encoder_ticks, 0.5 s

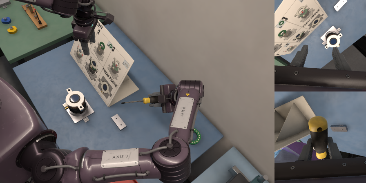R joints 111 50 -127 80 -52 58 -17, 527 -220 1057, -17 68 -71, -58 -65 -49, 32. L joints 152 11 -125 94 -67 58 103, 451 46 1262, 0 0 -100, -90 -44 0, 56. Torso joints 794. Base. Camera 73 -474 1937, 43 32 -85, 64 -77 4
3306,2620,608,2960,1457,2710,1859,32,3776,2170,630,3123,1280,2713,3217,56,794,0,0,2048

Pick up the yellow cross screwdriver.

3322,2685,603,3028,1526,2755,1693,0,3790,2157,638,3143,1314,2722,3070,56,794,0,0,2048
